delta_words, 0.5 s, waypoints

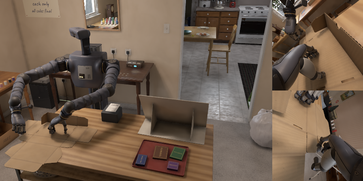R -781 927 1305, -22 92 -32, 70 -8 -71, 12, tips 16 21 107, 22 52 100, 6 44 74, -10 41 65, -21 39 60. L -528 928 1340, -1 100 -2, 98 1 -18, 64, tips 15 -7 124, 21 -87 126, 4 -85 125, -12 -86 122, -28 -88 109. Base. Camera 945, -1 43 90, 100 3 0

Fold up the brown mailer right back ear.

R left 1 down 4 near 3 tipaway 0 close 6t500499500i498488485m500500500r500500500l500500499 L right 2 down 26 tipaway 1 close 17t506484500i499505499m500502501r500500500l500500500 B500500500
